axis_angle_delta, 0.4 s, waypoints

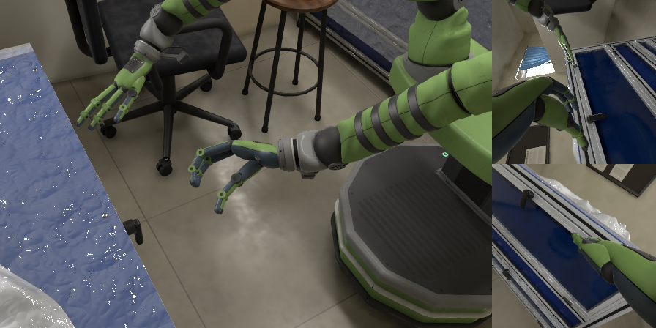R 826 -417 685, 24 9 -97, 91 33 26, 34, tips 62 122 85, 27 162 112, 3 180 110. L 799 -51 790, 91 13 -40, -19 97 -12, 57, tips 15 -3 146, 23 -75 144, 6 -75 144. Camera 1079 485 1574, -36 -54 -76, -86 51 5

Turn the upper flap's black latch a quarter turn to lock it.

right position: 1.0 0.0 0.0; rotation: -0.58 -0.81 -0.11 0.2; gripper: 3.1; thumb: 0.0 0.0 0.0; index: 0.0 -0.1 0.0; middle: 0.1 -0.6 0.9
left position: 3.2 -3.1 -1.0; rotation: 0.49 -0.53 -0.69 14.4; gripper: 4.7; thumb: 0.0 -0.7 0.0; index: 0.0 0.3 0.0; middle: 0.0 0.4 0.0
